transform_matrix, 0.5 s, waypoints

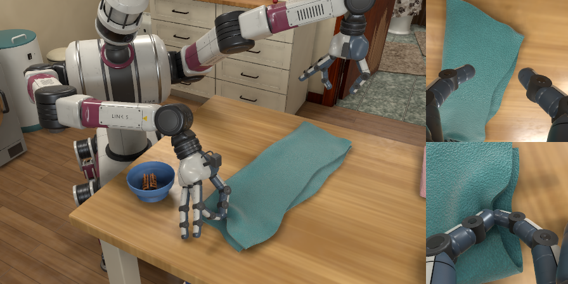R 859 152 22, 59 27 -76, 48 -87 6, 0, tips 0 -10 142, 23 84 143, 0 1 143, -23 85 142. L 639 558 181, 0 0 -100, 69 72 0, 45, tips 0 32 145, 23 -103 129, 0 -31 146, -23 -103 129. Camera 1471 -35 643, -80 23 -56, 27 96 0
right matrix: 0.648 0.482 0.590 0.859 0.405 -0.874 0.269 0.152 0.645 0.065 -0.761 0.022; gripper: 0.000; thumb: 0.000 -0.010 0.142; index: 0.023 0.084 0.143; middle: 0.000 0.001 0.143; ring: -0.023 0.085 0.142
left matrix: -0.724 0.690 -0.002 0.639 0.690 0.724 0.004 0.558 0.004 0.002 -1.000 0.181; gripper: 0.045; thumb: 0.000 0.032 0.145; index: 0.023 -0.103 0.129; middle: 0.000 -0.031 0.146; ring: -0.023 -0.103 0.129

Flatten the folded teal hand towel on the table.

right matrix: 0.648 0.482 0.590 0.855 0.405 -0.874 0.269 0.146 0.645 0.065 -0.761 0.029; thumb: 0.000 0.012 0.129; index: 0.023 0.089 0.140; middle: 0.000 -0.031 0.119; ring: -0.023 0.079 0.144
left matrix: -0.724 0.690 -0.002 0.639 0.690 0.724 0.004 0.558 0.005 0.002 -1.000 0.181; thumb: 0.000 0.033 0.145; ring: -0.023 -0.102 0.129
